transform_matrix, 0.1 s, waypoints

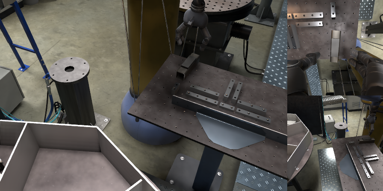R 333 19 155, 0 0 -100, -78 -63 0, 90, tips 0 -57 176, 15 55 178, -15 55 178. Camera 1280 -555 904, -66 23 -72, 32 95 1
matrix: 0.626 -0.780 -0.004 0.333 -0.780 -0.626 -0.002 0.019 0.000 0.004 -1.000 0.155; gripper: 0.090; thumb: 0.000 -0.057 0.176; index: 0.015 0.055 0.178; middle: -0.015 0.055 0.178

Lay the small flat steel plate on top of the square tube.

done
